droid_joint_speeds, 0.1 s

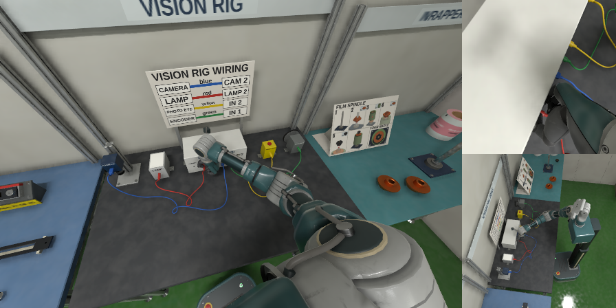R joints 35 25 -41 79 33 -87 145, 599 -137 42, 38 51 -77, -24 -75 -61, 0, tips 16 36 106, 19 56 108, 6 45 63, -10 43 56, -22 42 51. Torso joints 846. Base. Camera 118 -39 713, 57 -30 -77, -47 -88 0

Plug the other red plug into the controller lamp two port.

[0.00, 0.00, 0.00, 0.00, 0.00, 0.00, 0.00, 1.00, 0.000, 0.000, 0.000, 0.000, 0.000, 0.000, 0.000, 0.000, 0.000, 0.000, 0.000, 0.000, 0.000, 0.000, 0.000, 0.000, 0.000, 0.000, 0.00]
